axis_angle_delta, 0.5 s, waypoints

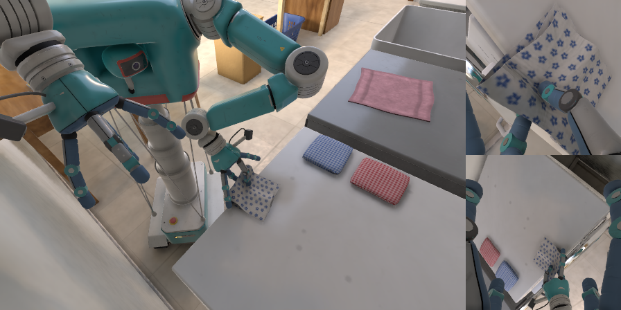R 557 165 327, 40 44 -80, -70 -42 -58, 126, tips 0 -73 123, 73 0 123, 0 73 124, -73 0 123. L 393 329 14, 39 53 -75, 36 66 66, 1, tips 0 3 125, 92 0 112, 0 -11 127, -91 0 113. Camera 768 296 572, -65 1 -76, 8 100 -6

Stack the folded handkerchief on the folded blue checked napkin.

right position: 0.0 0.0 0.0; thumb: 0.0 0.0 0.0; index: 0.0 0.0 0.0; middle: 0.0 0.0 0.0; ring: 0.0 0.0 0.0
left position: 0.1 0.3 2.0; rotation: 0.41 0.62 -0.67 0.8; gripper: 0.0; thumb: 0.0 -1.2 -0.7; index: -0.2 0.0 0.2; middle: 0.0 1.9 -1.1; ring: -0.1 0.0 -0.1
